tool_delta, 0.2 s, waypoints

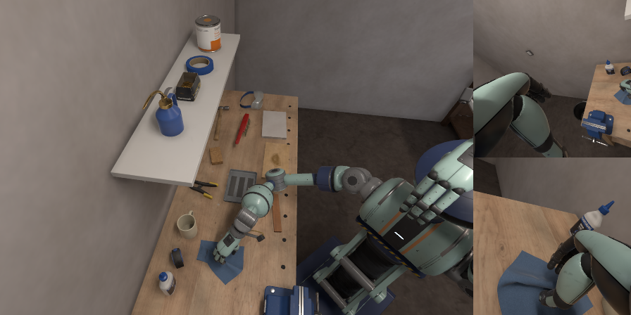R -32 1075 377, -1 100 0, -79 -1 -61, 36, tips 15 21 124, 21 72 126, 4 72 125, -12 73 122. L 379 450 282, 0 100 0, 81 0 59, 96, tips 15 12 123, 21 -106 124, 4 -106 125, -13 -107 122. Camera 1144, 0 76 64, 100 0 0

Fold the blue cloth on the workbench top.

R533525522499499497499t500499500i500500499r500500500 L499498500500500500500
